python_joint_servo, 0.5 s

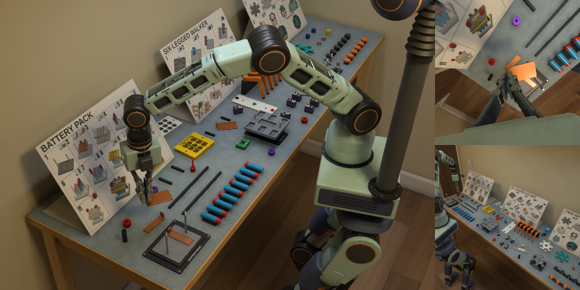R joints -36 45 -13 77 11 59 72, 554 279 130, 0 0 -100, -77 -63 0, 2. Torso joints 404. Base. Camera 72 1303 1173, 20 -76 -61, -96 -26 1
arm.servo_j([-0.633, 0.783, -0.234, 1.346, 0.194, 1.030, 1.249])
arm.gripper.move(0.002)
torso.move(0.404)
base.move(0.000, 0.000, 0.000)

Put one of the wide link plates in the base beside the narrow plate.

arm.servo_j([-0.762, 0.743, -0.355, 1.391, 0.273, 1.058, 1.628])
arm.gripper.move(0.000)
